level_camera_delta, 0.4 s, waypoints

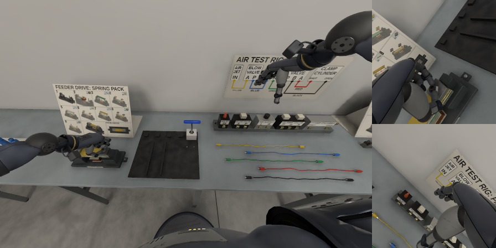R 301 263 400, 0 100 0, -18 0 98, 96, tips 15 -12 123, 21 106 124, 4 106 125, -13 107 122, -28 104 102. L -394 530 300, 0 100 0, -44 0 -90, 5, tips 18 -32 106, 18 -60 108, 6 -44 64, -10 -42 57, -22 -41 52. Base. Camera 620, 0 75 66, 100 0 0

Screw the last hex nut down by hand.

R500500500t500500500 L500500501500561500495t500496498i501507497m500499499r500499499l500499499 B500500500
